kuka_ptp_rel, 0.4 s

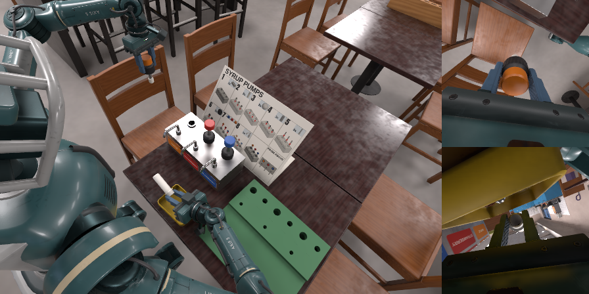R joints 61 60 -105 119 -38 26 -89, 282 -62 49, -12 90 -42, -98 -6 17, 24. L joints 117 52 -101 90 -72 98 139, 481 283 305, 1 -5 -100, -98 -18 0, 44. Torso joints 341. Base. Camera 122 -376 850, 45 35 -82, 69 -72 7

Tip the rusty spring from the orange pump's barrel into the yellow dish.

R: PTP_REL {A1 -2.28, A2 0.02, A3 1.81, A4 -1.42, A5 4.32, A6 2.17, A7 0.45}
R: GRIP(14.6)
L: GRIP(33.5)
